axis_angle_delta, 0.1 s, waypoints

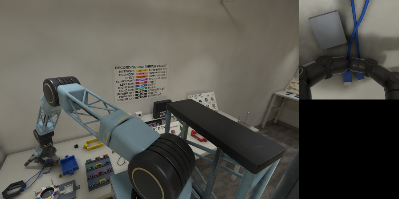R 479 -746 806, 13 -14 -98, 88 -44 18, 0, tips 0 -13 158, 30 118 162, 0 7 161, -30 119 161. Base. Camera 229 223 1636, -44 -81 -39, -89 46 5

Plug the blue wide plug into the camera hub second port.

position: 0.0 0.0 2.4; rotation: -0.62 -0.76 -0.18 0.1; gripper: 0.0; thumb: 0.0 0.3 -0.2; index: 0.0 -1.1 0.8; middle: 0.0 -0.4 -0.2; ring: 0.0 -1.0 0.8
base: 0.0 0.0 0.0
